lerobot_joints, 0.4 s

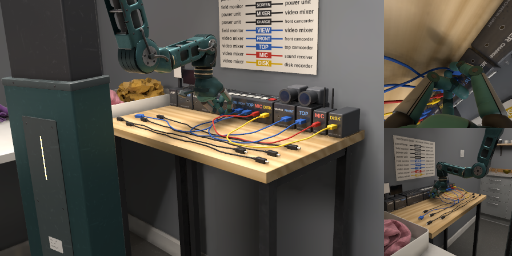R joints 9 6 93 1 -104 5, 484 -68 28, 55 -13 -82, 80 -20 57, 19, tips 0 29 104, 11 6 153, -11 6 153. Torso joints 773. Base. Camera -724 -786 355, 79 55 -26, 56 -83 -5
{"j1.pos": 8.7, "j2.pos": 6.3, "j3.pos": 92.7, "j4.pos": 0.6, "j5.pos": -104.3, "j6.pos": 5.2, "grip.pos": 13, "thumb_x.pos": 0.0, "thumb_y.pos": 28.6, "thumb_z.pos": 103.9, "index_x.pos": 10.9, "index_y.pos": 6.3, "index_z.pos": 152.5, "middle_x.pos": -11.0, "middle_y.pos": 6.3, "middle_z.pos": 152.8, "t1.pos": 772.5, "forward.pos": 0.0, "left.pos": 0.0, "turn_left.pos": 0.0}

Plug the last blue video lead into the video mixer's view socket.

{"j1.pos": 8.8, "j2.pos": 7.8, "j3.pos": 92.0, "j4.pos": 0.6, "j5.pos": -105.1, "j6.pos": 5.1, "grip.pos": 13, "thumb_x.pos": 0.0, "thumb_y.pos": 29.6, "thumb_z.pos": 105.9, "index_x.pos": 9.8, "index_y.pos": 6.2, "index_z.pos": 152.4, "middle_x.pos": -11.5, "middle_y.pos": 6.7, "middle_z.pos": 153.3, "t1.pos": 772.5, "forward.pos": 0.2, "left.pos": 0.0, "turn_left.pos": 0.0}
